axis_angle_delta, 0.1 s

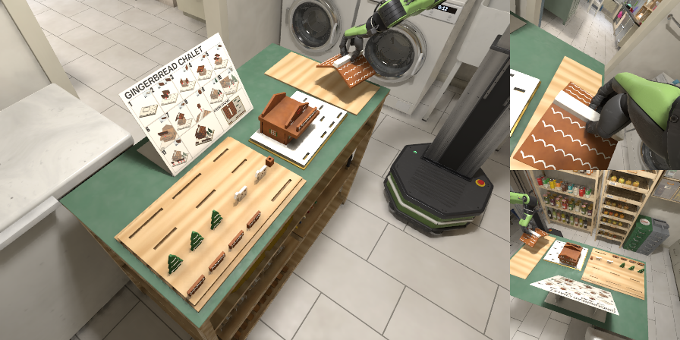R 440 -527 158, 0 0 -100, -22 -98 0, 17, tips 15 31 124, 24 63 125, 6 63 125, -10 42 56. Base. Camera 1500 -125 836, -48 -39 -78, -62 78 -1

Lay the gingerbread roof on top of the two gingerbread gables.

position: -0.1 0.1 0.4; rotation: 0.91 -0.39 0.11 0.2; gripper: 0.2; thumb: 0.1 1.6 -0.5; index: -0.1 -0.8 -0.3; middle: -0.1 -0.8 -0.4; ring: 0.0 0.0 0.0
base: 0.0 0.0 0.0
